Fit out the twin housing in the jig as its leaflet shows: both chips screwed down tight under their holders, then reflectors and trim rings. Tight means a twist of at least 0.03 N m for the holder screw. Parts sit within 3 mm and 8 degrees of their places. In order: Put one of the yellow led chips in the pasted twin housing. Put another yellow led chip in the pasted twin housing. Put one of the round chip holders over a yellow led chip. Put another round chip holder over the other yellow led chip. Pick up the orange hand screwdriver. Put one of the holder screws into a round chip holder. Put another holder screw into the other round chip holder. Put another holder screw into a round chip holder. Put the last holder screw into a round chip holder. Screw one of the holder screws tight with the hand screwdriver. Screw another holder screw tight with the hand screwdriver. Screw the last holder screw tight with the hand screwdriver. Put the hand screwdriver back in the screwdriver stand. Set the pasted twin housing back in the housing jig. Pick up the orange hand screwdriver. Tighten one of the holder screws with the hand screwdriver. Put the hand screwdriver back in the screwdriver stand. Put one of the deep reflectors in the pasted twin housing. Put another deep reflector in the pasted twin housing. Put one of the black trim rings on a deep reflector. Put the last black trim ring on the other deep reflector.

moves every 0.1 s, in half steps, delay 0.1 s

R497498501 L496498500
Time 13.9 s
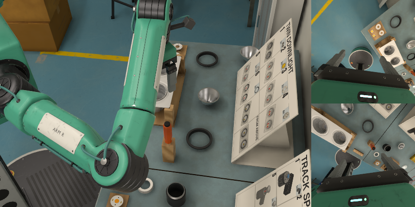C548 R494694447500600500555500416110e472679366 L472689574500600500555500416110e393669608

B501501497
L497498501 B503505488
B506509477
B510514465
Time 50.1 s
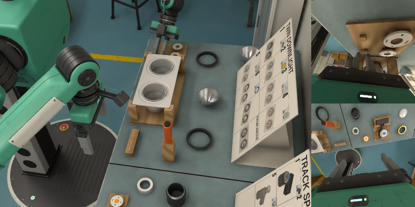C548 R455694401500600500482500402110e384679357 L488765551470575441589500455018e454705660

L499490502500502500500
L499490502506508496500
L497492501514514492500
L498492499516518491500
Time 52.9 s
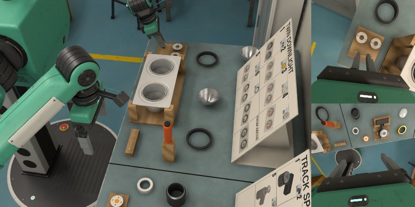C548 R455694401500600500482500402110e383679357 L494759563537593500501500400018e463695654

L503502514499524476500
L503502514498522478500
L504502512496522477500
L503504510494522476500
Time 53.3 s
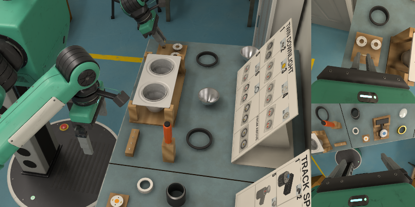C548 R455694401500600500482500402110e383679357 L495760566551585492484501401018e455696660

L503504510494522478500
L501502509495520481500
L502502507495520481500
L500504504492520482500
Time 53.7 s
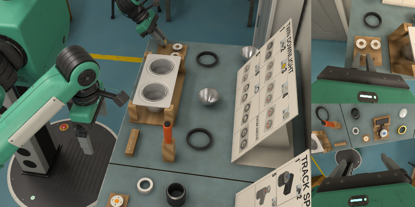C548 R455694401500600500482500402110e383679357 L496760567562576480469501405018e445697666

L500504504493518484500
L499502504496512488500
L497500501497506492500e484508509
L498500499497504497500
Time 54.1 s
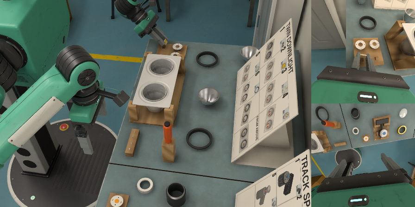C548 R455693401500600500482500402110e383679357 L496761568567568470458501409018e436697670

L500498500497502497500
L500496500497504497500e489510502
Re498494499 L497502497e483524504
L497502497499504497500e481532503
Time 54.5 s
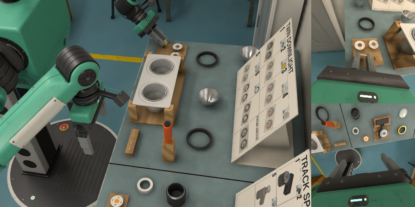C548 R455694401500600500482500402110e384680357 L496761568567566467456500410018e434699672

L498504499497504497500e477536504
Re500502500 L498506506499502497500e474536507
L500500506500502496500
L499502504e489516500
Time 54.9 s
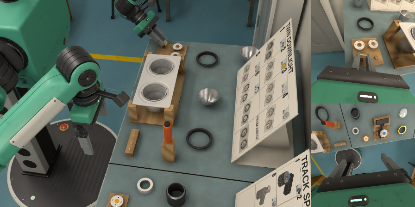C548 R455693401500600500482500402110e384680357 L496762568567565465454500411018e429705673

L499506502
L498506499e494522498
L500502500
L497504501e494518498
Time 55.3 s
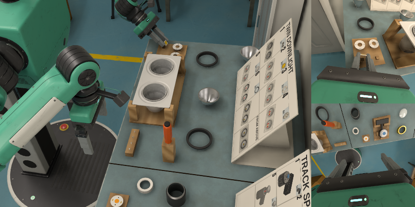C548 R455694401500600500482500402110e384680357 L496763568568564465454500411018e427708673

L498502499500498500500
L498502499
L499498502500500500500
hold
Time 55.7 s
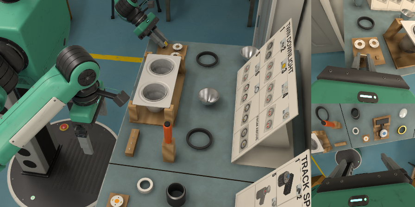C548 R455694401500600500482500402110e384680357 L496764568568564465454500411018e427710673

L497498501
hold
L498502499
L498506499
L500508500
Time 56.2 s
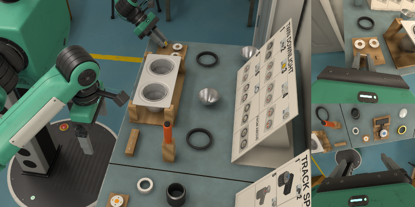C548 R455694401500600500482500402110e384680357 L496764568568564465454500411018e426710673

L500506500e499518497
Re497494501 L500506500
L498506499e493520497
L500502500
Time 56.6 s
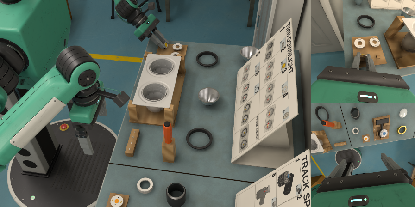C548 R455694401500600500482500402110e384680357 L496766568568565465454500411018e426713673

L497504501
L500502500e496514499
hold
L497502501
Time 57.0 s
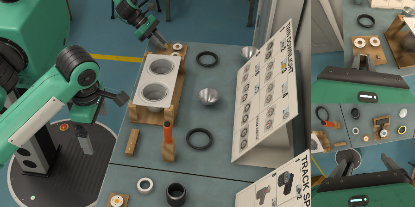C548 R455694401500600500482500402110e383679357 L496767568568564465454500411018e425715672

hold
hold
L500498500500500500510
hold
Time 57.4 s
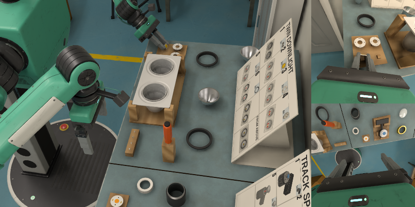C548 R455694401500600500482500402110e383679357 L496767568568564465454500411018e425716672

hold
L497500501
hold
hold
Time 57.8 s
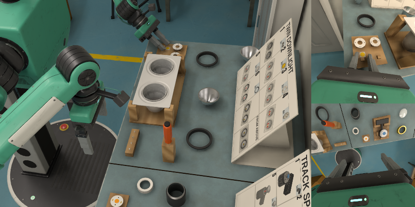C548 R455694401500600500482500402110e383679357 L496767568568564465454500411028e425716672

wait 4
L497496501
L497492501
L497490501
L500488500501500503500
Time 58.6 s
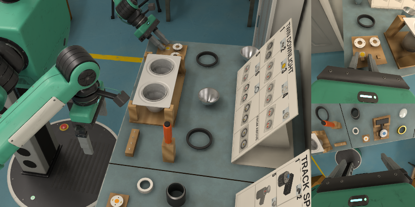C548 R455694401500600500482500402110e383679357 L496766568568564465454500411028e425715672

L500488500506496511500
L500488500510492519500
L500490500511490526500
L500492500512490528500
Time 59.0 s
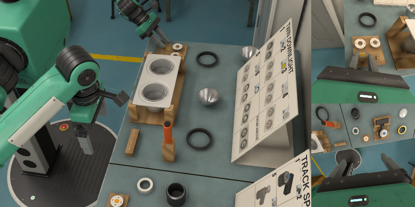C548 R455694401500600500482500402110e383679357 L496764568562572471458500409028e428717671

L497494501514490529500
L497496501514490531500
L498498499513488533500
L502500501511488532500
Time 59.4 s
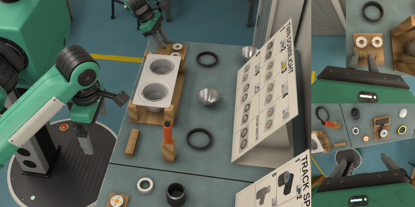C548 R455694401500600500482500402110e384679357 L496763568546587482464500407028e437724665

L504500500511488532500
L506502500511490532500
L507504498509490531500
L504504500510490530500
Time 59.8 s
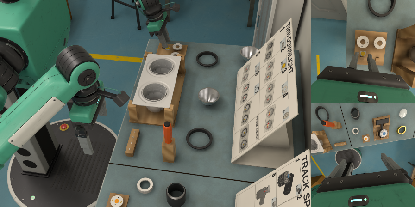C548 R455694401500600500482500402110e383679357 L498764568525597492472500404028e448730657

L500504500508490529500
L497504501507490526500
L497506501505492521500e524496482
L499504502503496514500
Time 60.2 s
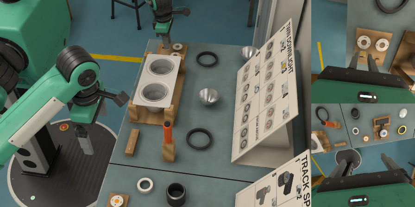C548 R455694401500600500482500402110e383679357 L498765568505600499479500402028e455732650

L499504502502498507500
L499504502
hold
L499500502
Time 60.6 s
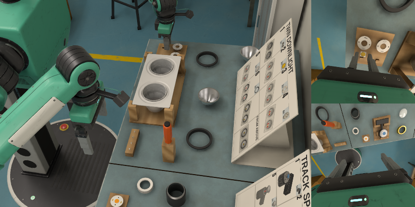C548 R455694401500600500482500402110e383679357 L498766568500600500480500402028e457732649

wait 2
L497502501
L497506501
L499508502
L500508500
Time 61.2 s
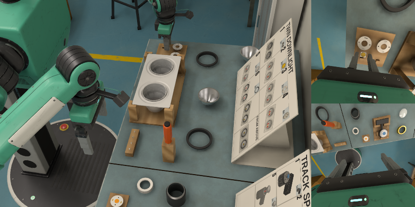C548 R455694401500600500482500402110e383679357 L498767568500600500480500402028e457732649

L498508499
L498506499
hold
L497500501
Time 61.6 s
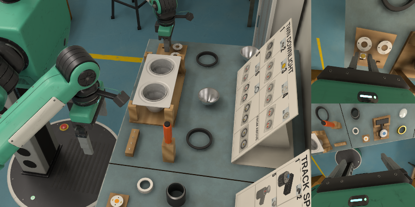C548 R455694401500600500482500402110e383679357 L498769567500600500480500402028e456732649

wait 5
L497502501
hold
hold
L497500501
hold
hold
hold
L497500501499502502500
hold
L499500502500500500500
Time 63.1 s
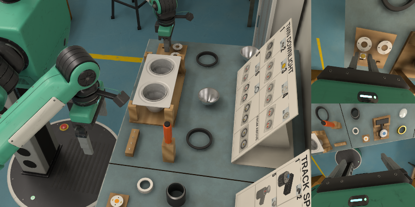C548 R455694401500600500482500402110e383679357 L498769567500600500480500402028e456732649

hold
hold
L499500502500500500497
hold
L497500501500500500497
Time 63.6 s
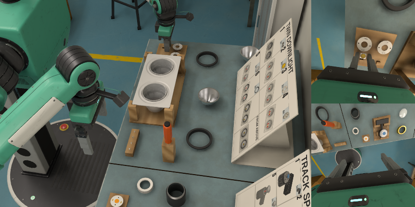C548 R455694401500600500482500402110e383679357 L498769568500600500480500402025e456732649

hold
L497500501500500500497
hold
L499500502500500500497
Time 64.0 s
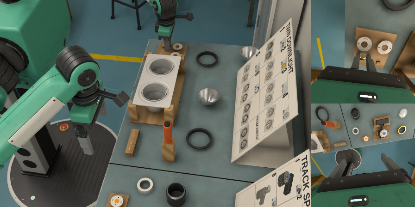C548 R455694401500600500482500402110e383679357 L498769568500600500480500402018e456732649

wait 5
L497502501
hold
hold
L498500499
hold
hold
L497502501
hold
L497500501
hold
hold
hold
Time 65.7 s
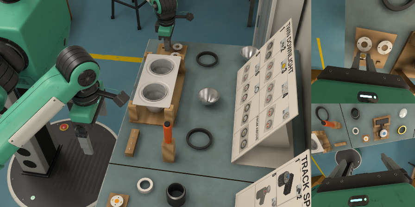C548 R455694401500600500482500402110e383679357 L498769568500600500480500402018e456732649

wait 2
L499500502
L500500500
L502498501
hold
L502494501
L500492500
L500492500
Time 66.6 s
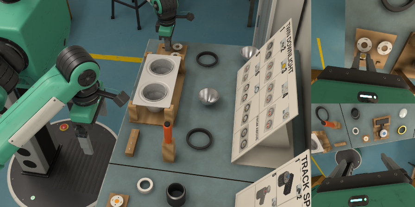C548 R455694401500600500482500402110e383679357 L499768568500600500480500402018e457732648

L500492500e506486502
L500492500
L497492501e507482505
hold
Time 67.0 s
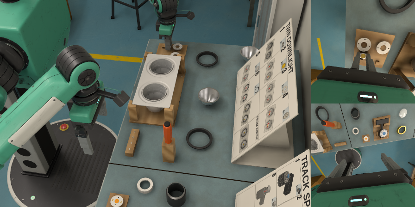C548 R455693401500600500482500402110e383679357 L499767567500600500480500402018e458730649

L499496502
hold
hold
L497498501
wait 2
L497498501
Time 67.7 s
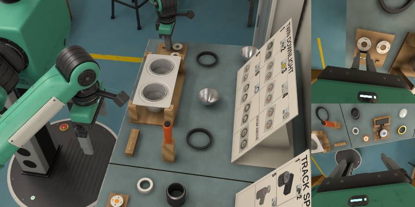C548 R455694401500600500482500402110e383679357 L499766567500600500480500402018e458729649

L495496502
L490496505
L485498505
L484498507
L484498507
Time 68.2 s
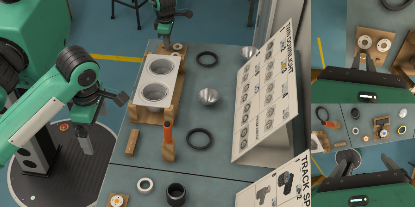C548 R455694401500600500482500402110e383679357 L497766568500600500480500402018e457728650

L485500505
L488500504
L492500503
L495502502
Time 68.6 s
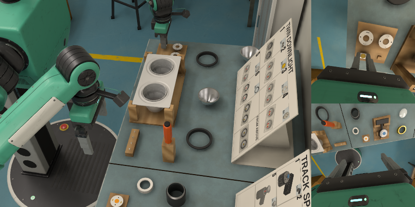C548 R455694401500600500482500402110e383679357 L495766569500600500480500402018e456728652

hold
hold
hold
L499498502500500500506
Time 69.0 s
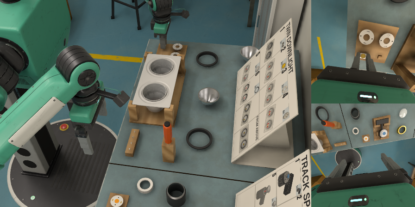C548 R455694401500600500482500402110e383679357 L494767569500600500480500402018e455728652

hold
hold
hold
L498500499
L498504499
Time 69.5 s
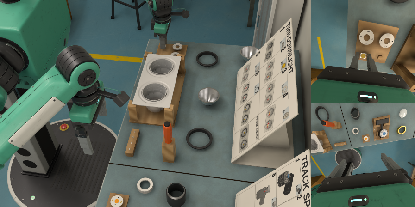C548 R455694401500600500482500402110e383679357 L494766569500600500480500402024e455728652

hold
hold
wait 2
L499500502500500500497
hold
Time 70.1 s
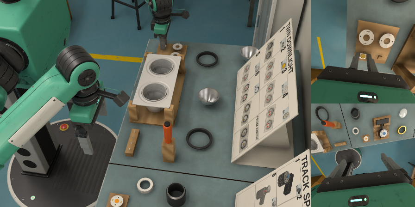C548 R455694401500600500482500402110e383679357 L494767569500600500480500402024e455728652

L497500501500500500497
L497498501
L497498501500500500497
hold
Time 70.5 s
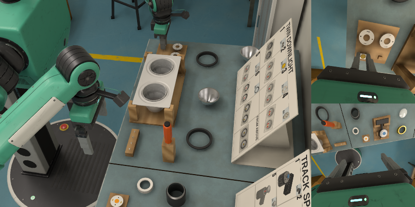C548 R455694401500600500482500402110e383679357 L494767569500600500480500402018e455728652

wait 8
L499492502
L499486502
L497480501
L497478501
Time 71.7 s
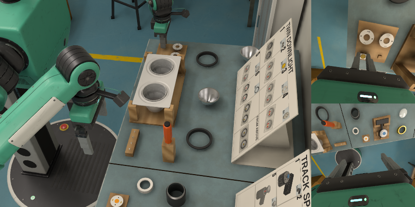C548 R455694401500600500482500402110e383679357 L494765569500600500480500402018e455727652

L500476500
L500476500
L498474499500496500500
L496472499500490500500e511480500
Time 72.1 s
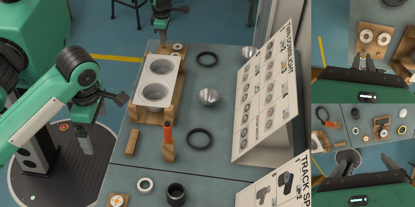C548 R455694401500600500482500402110e383679357 L494761569500600500480500402018e457726652

L496470494500482500500e515470500
L497468490500476500500e519466497
L495468485500474500500e522470494
L495466481500472500500
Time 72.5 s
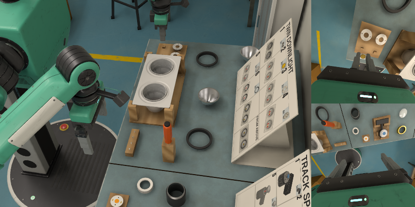C548 R455694401500600500482500402110e383679357 L494754567500600500494500400018e459721652

L494466476498470499500e526482482
L493470474498470499500e526474482
L493476474500468500500e526470482
L492480471500468500500e527472480
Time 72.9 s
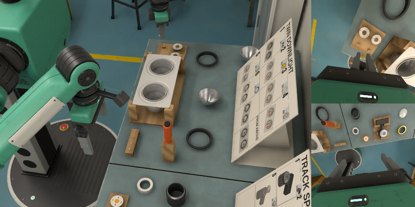C548 R455693401500600500482500402110e383679357 L493748562500600500516500401018e465716649

L495484470500468500500
L497488469500468500500e527484474
L500490468500468500500e527478474
L499492463498466499500
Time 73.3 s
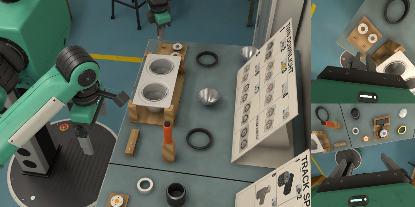C548 R455693401500600500482500402110e383679357 L492745556500600500539500408018e470711644

L500492461498466499500
L503492460500468500500e531486465
L503492458500468500500e531472465
L503492460500466500500
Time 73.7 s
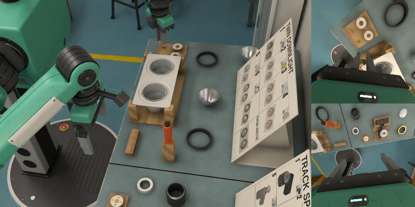C548 R455694401500600500482500402110e383679357 L493744547500600500560500420018e476708637

L501494460498468499500
L501496460498468499500
L503496460498468499500
L502496462500470500500e523496462
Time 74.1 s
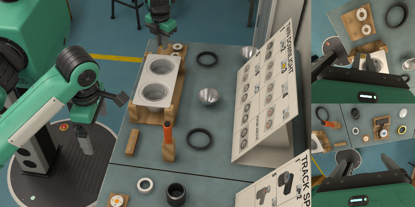C548 R455694401500600500482500402110e383679357 L494743538500600500578500437018e482706629

L499498463500472500500e523482464
L499496465500472500500e519472469
L497496469498472499500
L496500473498474499500
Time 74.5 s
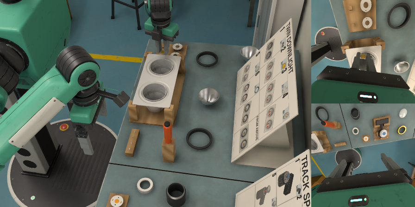C548 R455693401500600500482500402110e383679357 L494742530500600500589500455018e486703622

L495506474500474500500
L497506475501476498500
L495510479501478498500
L495512481500480500500
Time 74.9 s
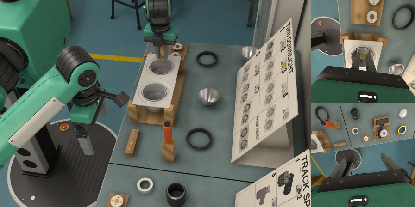C548 R455694401500600500482500402110e383679357 L494744524501600500596499472018e489703616

L494514483498486499500
L495512485498494499500
L494510489
L495508492
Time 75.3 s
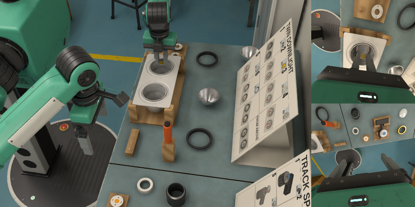C548 R455694401500600500482500402110e383678357 L493747520501600500598499481018e490705613

L496504494
hold
hold
hold
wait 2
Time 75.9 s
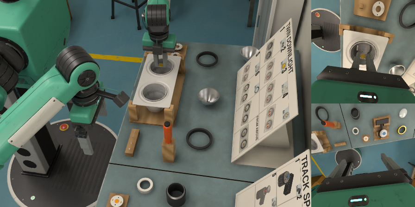C548 R455694401500600500482500402110e383678357 L492748519501600500598499481018e490706611

L499500504
hold
hold
L499498502
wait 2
L499504504
L499510504
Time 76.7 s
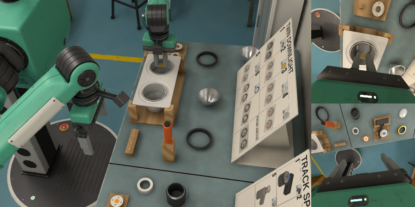C548 R455694401500600500482500402110e383678357 L492748519501600500598499481018e490706611

L499516502
L499518502
L497520501
L497522501
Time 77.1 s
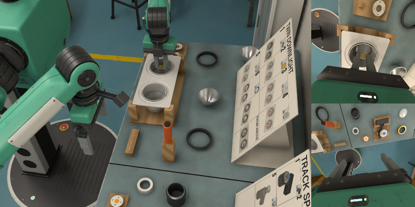C548 R455694401500600500482500402110e383678357 L493751519501600500598499481018e490708612

L499524502
L499524504499498502500
L499524504
L499524502500500500500
